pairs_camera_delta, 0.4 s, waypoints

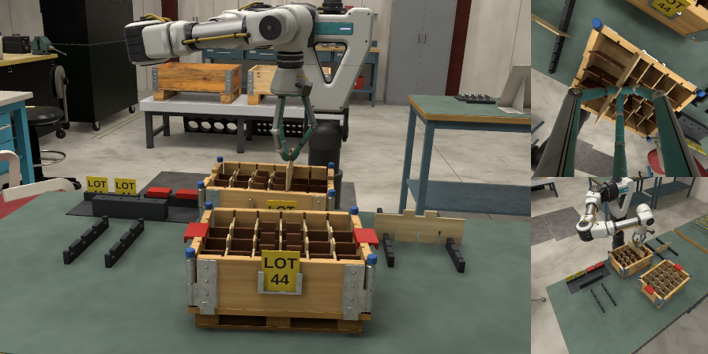R 53 -48 1157, 0 94 35, -99 -4 11, 1, tips 0 -9 199, 4 4 199, -5 4 199. Base. Camera 507, 2 -95 -31

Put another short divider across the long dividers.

position x=+0 y=+21 z=+1 rotation rx=+1.0 ry=+0.0 rz=+0.3 grip=-1 thumb thumb_x=+0 thumb_y=+9 thumb_z=-3 index index_x=-9 index_y=-6 index_z=-4 middle middle_x=+7 middle_y=-6 middle_z=-3 | base forward=+0 left=+0 turn_left=+0.0
